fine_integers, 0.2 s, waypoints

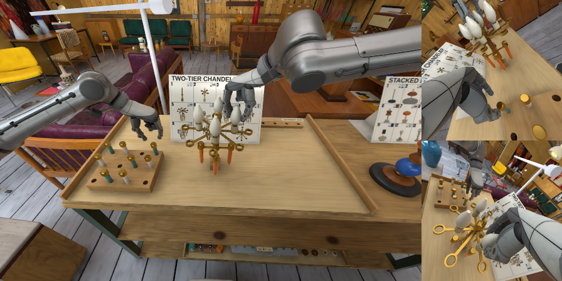R 552 -57 1064, -1 -1 -100, 65 76 -1, 26, tips 15 29 134, 26 72 136, 7 70 135, -11 46 60. L 582 246 938, 0 0 -100, -26 97 0, 21, tips 14 -25 135, 16 -78 136, 7 -47 80, -11 -44 71. Base. Camera 138 4 1334, 74 3 -67, 4 -100 0
55180,-5671,106359,-10941,-29394,133,2619,1501,2883,13386,2569,7237,13557,679,7008,13457,-1098,4599,6043,58202,24556,93774,4077,-31148,-16,2128,1428,-2474,13451,1598,-7756,13589,692,-4689,8000,-1068,-4353,7090,0,0,0

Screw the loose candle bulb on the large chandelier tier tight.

55108,-5647,106267,-16917,-26470,73,1148,1599,4967,12777,2383,6085,13260,658,6175,13149,-1095,4591,6041,58221,24535,93779,4078,-31152,-14,2127,1397,-2484,13451,1578,-7709,13586,672,-4697,7946,-1071,-4371,7054,0,1,-3
